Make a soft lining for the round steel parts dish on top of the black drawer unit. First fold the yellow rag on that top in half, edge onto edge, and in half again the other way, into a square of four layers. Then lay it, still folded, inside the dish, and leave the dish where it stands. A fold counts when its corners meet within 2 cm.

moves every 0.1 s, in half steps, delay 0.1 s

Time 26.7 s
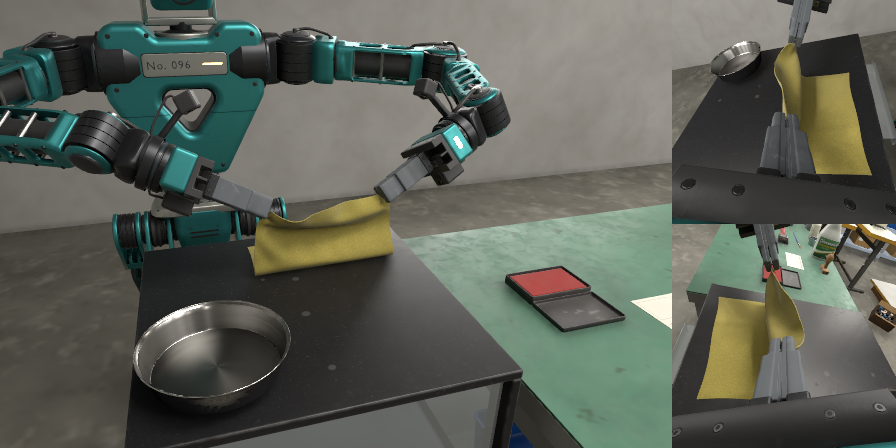C525 R479567405590542512532454417001e360545423 L517567418423542453473546584002e556537518

R489510530477470497500 L491508531481530487500
R489514530478470499500 L491514531481530487500
R488516527478472499500 L492516529481530487500
R489518526478472499500 L492520527482530486500
R489522526478472501500 L491522525483528484500e500494491
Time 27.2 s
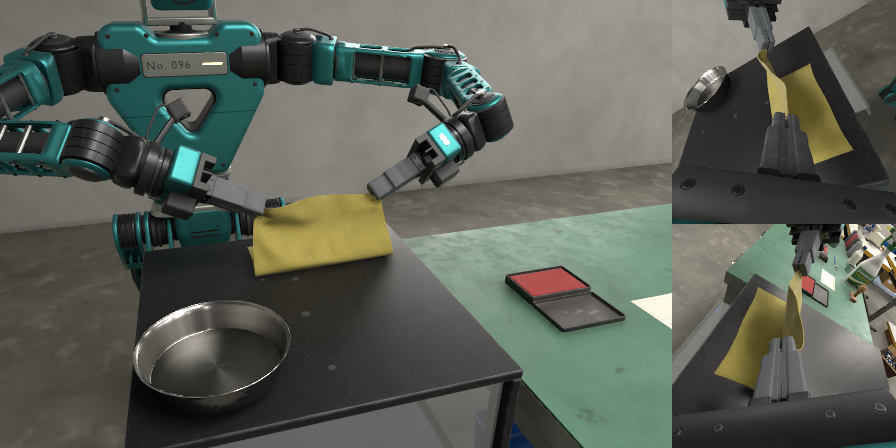C525 R476570413585544527551438441001e360550424 L514570427416544468503563578002e556539517

R492524523475472502500 L492524523483528484500e499496493
R493526521475472502500 L493526521481528483500
R493530516475474502500 L496530518481526483500
R492534514475476502500 L497532516483524484500
R495538511484484502500 L497536512488516488500
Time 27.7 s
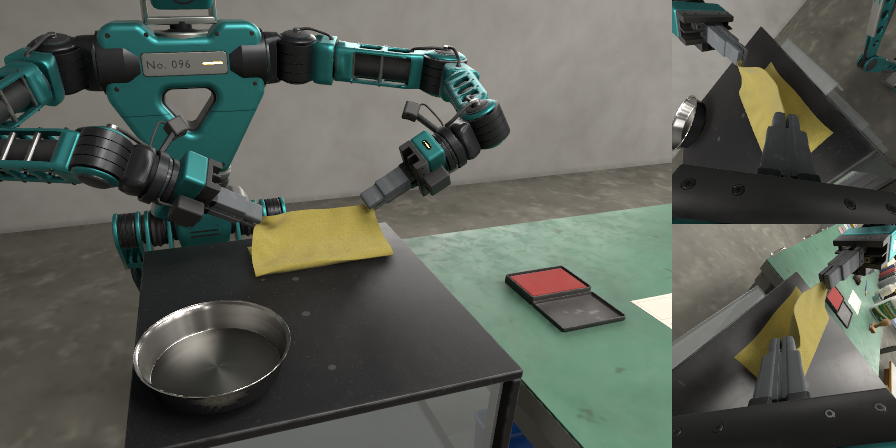C525 R473577418576553536564428472000e362551424 L513578432417553481532572561002e556539516

R497540507493492501500 L496540509494508493500
R498526504 L498526504
R499508502498500499500 L500508500
hold
hold
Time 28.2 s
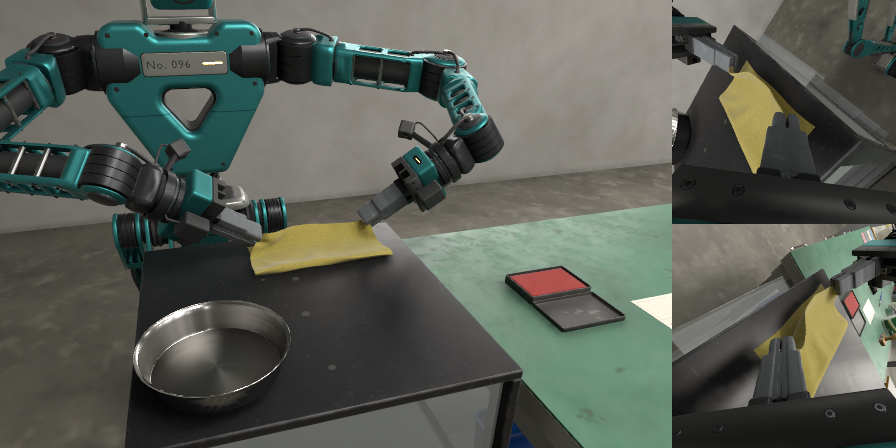C525 R473584420574556537565427480001e363554425 L512584434419556484539573556002e556541516

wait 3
R495500498
R489502495
R489502495
R495502498500500500515 L500500500500500500514
hold
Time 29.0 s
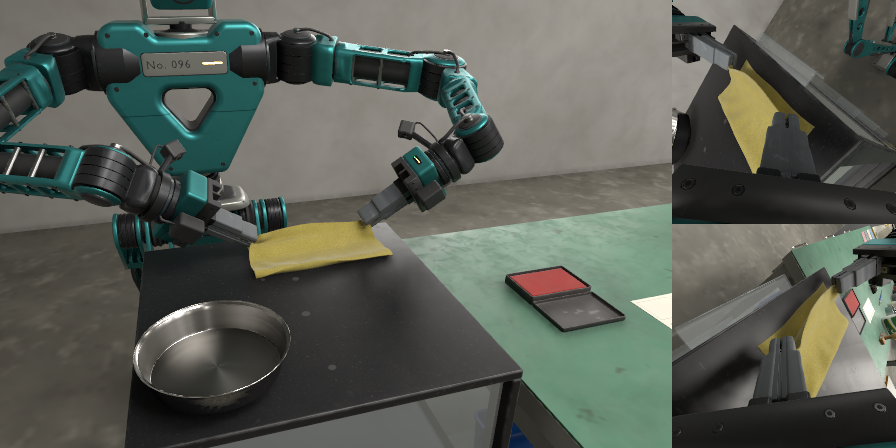C525 R471584419574556537565427480001e361554425 L512584434419556484539573557002e556541516

R498500499
hold
R497500501 L503500503
R491498500 L516496514
R482498501 L528490525500496500500
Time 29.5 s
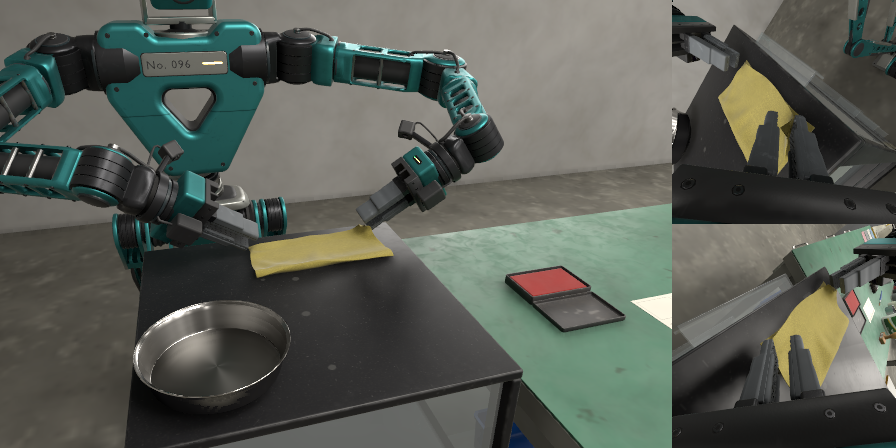C525 R470584419574556537565427480015e360554425 L513584435419556484539573557016e556540517

R478496499 L525482522510474502500
R477494498 L512478512523450503525
R477494498 L499474502527438503500
R476494496 L491472496529436504500
R476492494e482488501 L485470489528436506500
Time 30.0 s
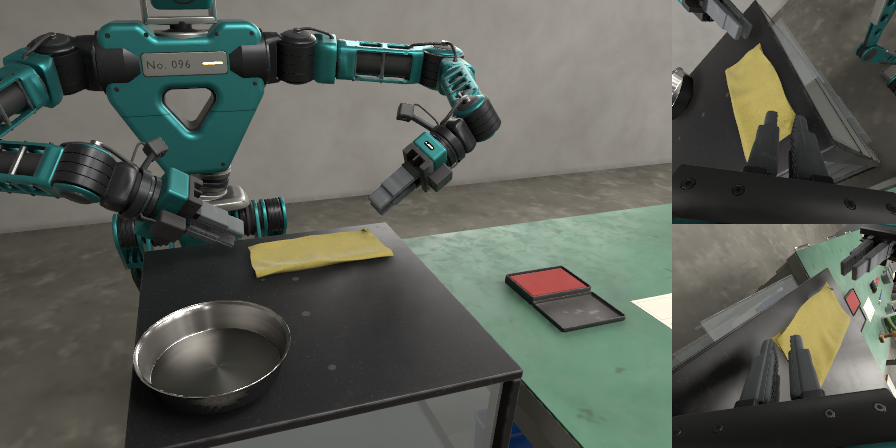C525 R464583419574556537565427480015e354553426 L516578438428559463511562577025e557536533

R475490493500498500540 L479472484528438506500
R476490494500498500540 L471474481526442505500
R477490492500500500540 L467478477524444504500
R477490492500500500540 L463480475524446504500
R476488494500500500540e490500502 L462482472524446504500e501484452
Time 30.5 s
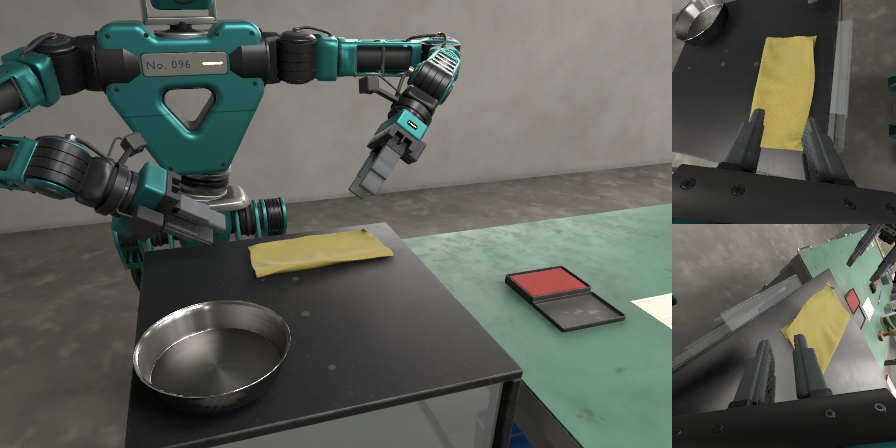C525 R457580417574556538565427481032e349551427 L509571433452568445463541583041e557534533

R475488491502500501540e481490505 L459486469524444504500
R474488491502500501540e481488505 L454488466524442504500
R473486488500500500540 L450492465526440505500
R470484489 L447496461526438505500
R466482487 L443500460526436505500
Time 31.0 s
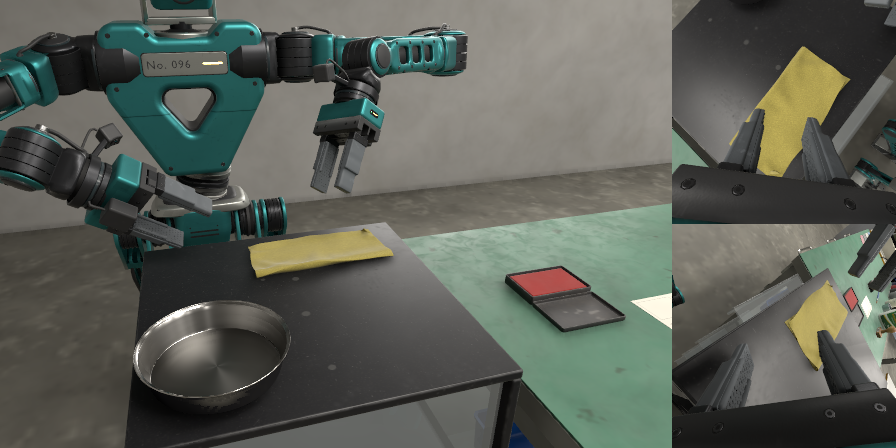C525 R450577414574556538565427480077e344549429 L496568424480581445422521559041e554527507

R467480486 L443504462529434504500
R465480485 L444508462529434504500
R463478484 L447516466526436505500
R464476482 L452522470526436505500e421484411
R464476482 L459526473529436504500
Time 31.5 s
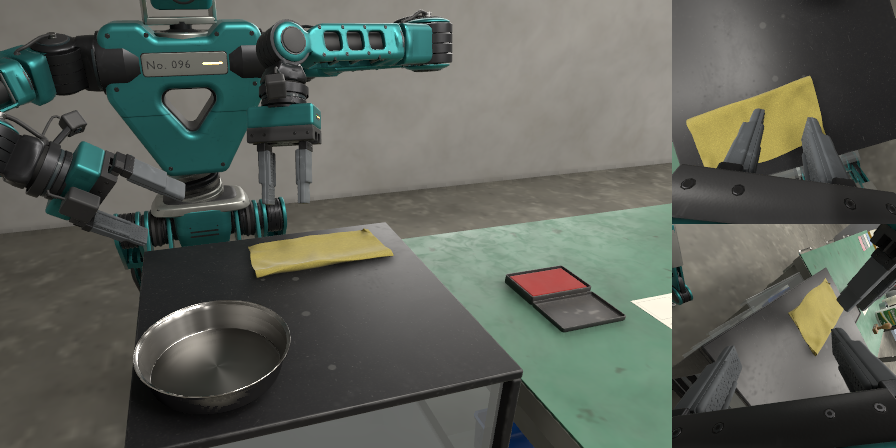C525 R440571410574556538565427480094e338547431 L481571414506593464401509507041e534521476

R462478481 L466528478527440503500
R464476482 L477532488518456504500
R468476484 L488530493510474502500
R481486489 L495518496
R493496497 L498506499502498501500
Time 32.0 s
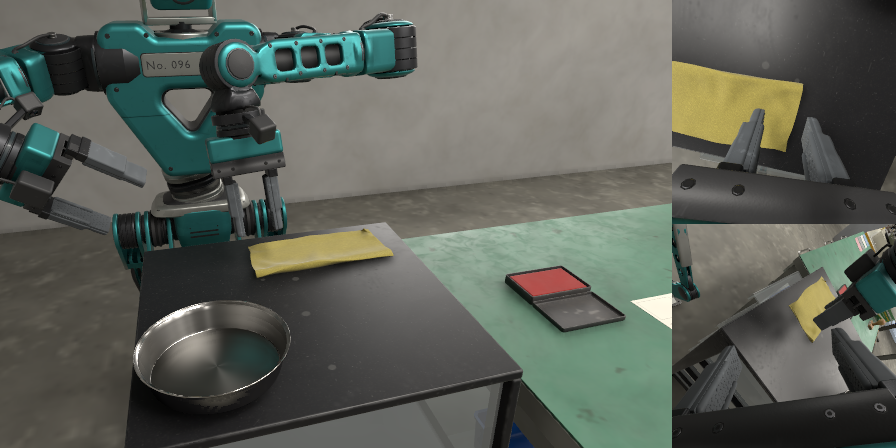C525 R431564405574556538565427480094e335544432 L474578409514598486406509467041e522523465

L500500500
hold
L502500501500500500460
L520500509499494502500
R500500500 L542500519501488503500
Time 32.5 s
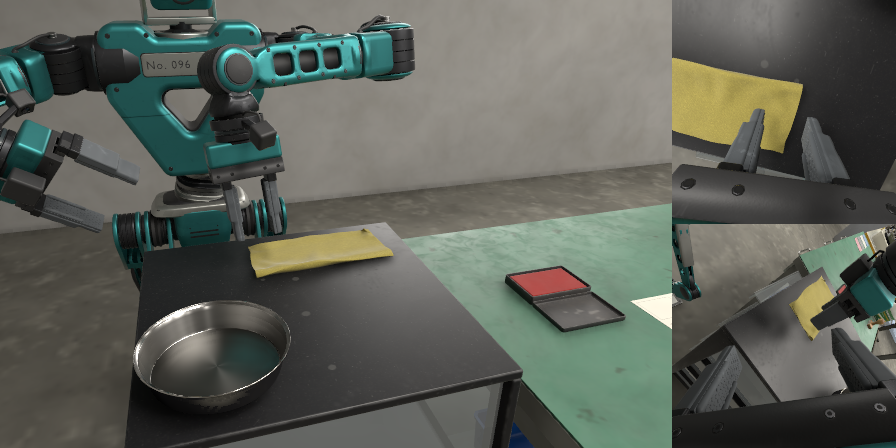C525 R430564405574556538565427480094e335544432 L476579410514598487407508465034e524524466

L562500527502482505500
L573504532504476506500
L576508536503472508500
L575510537503468508500
L570514535505462509500
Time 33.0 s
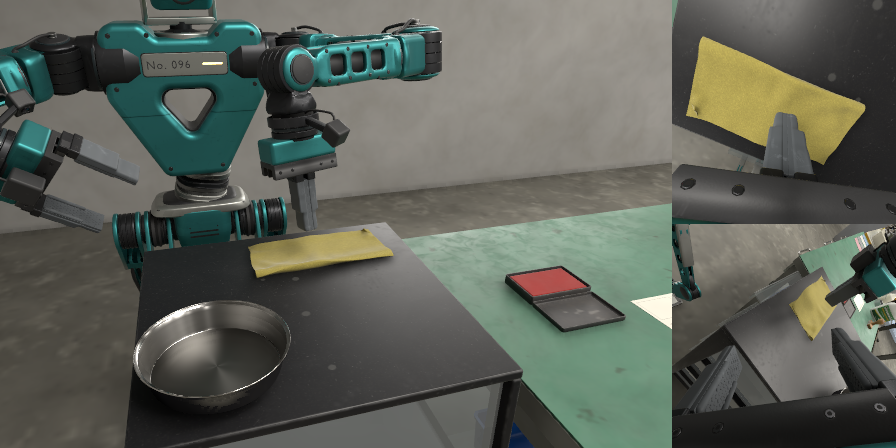C525 R430564405574556538565427480094e335544432 L495580419510599492417504444000e538526479

L562518532507460510500
L549520528506458511500
L536520522504460511500
L523518517505466509500
L514516513504474506500e509500515
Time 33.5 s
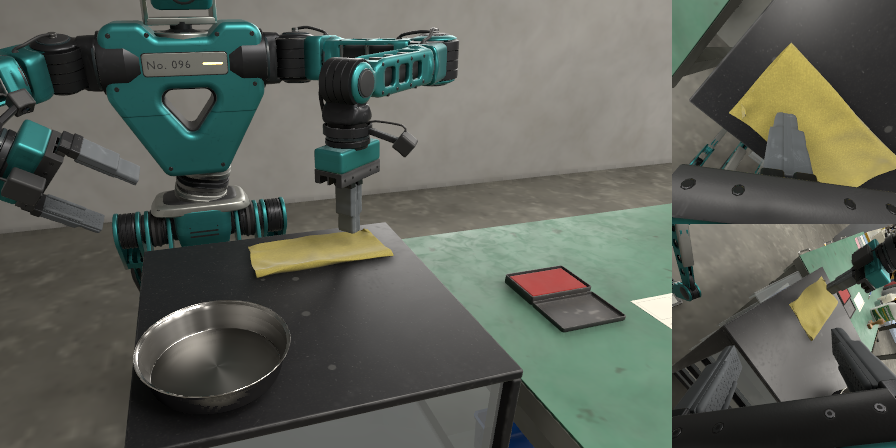C525 R430564405574556538565427480094e335544432 L508585426501600499443500418000e546530489

L510514511501484503500
L508514512
L509512515
L512506518502500501500
L512502518
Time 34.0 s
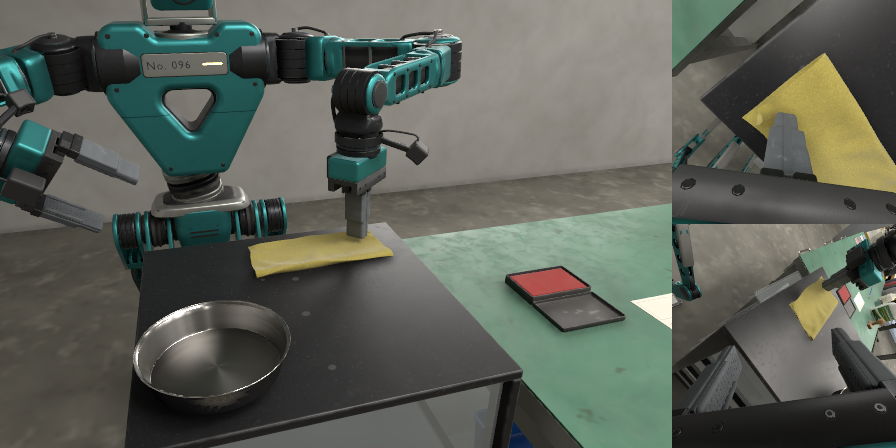C525 R430564405574556538565427480094e335544432 L510588430500600500449500414000e548530493

L510500517
L510500517
L511500516
L509500515
L508502512
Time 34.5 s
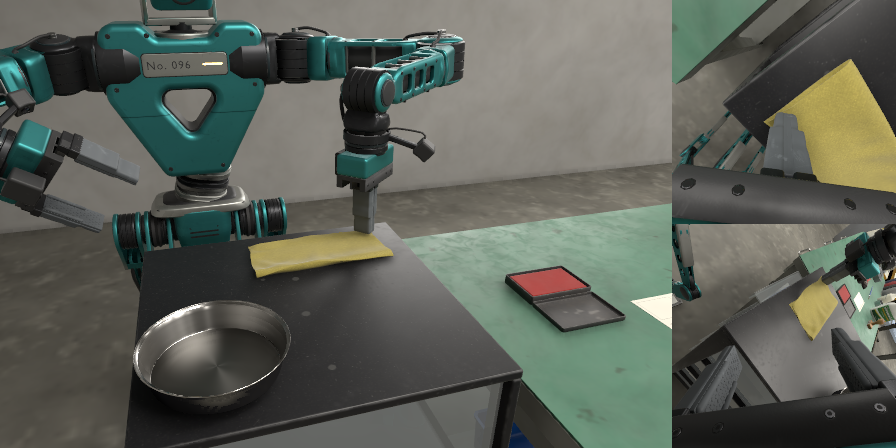C525 R430564405574556538565427480094e335544432 L513589435500600500449500414000e551530498

L504506506
L501508503
hold
L500500500
L500490500
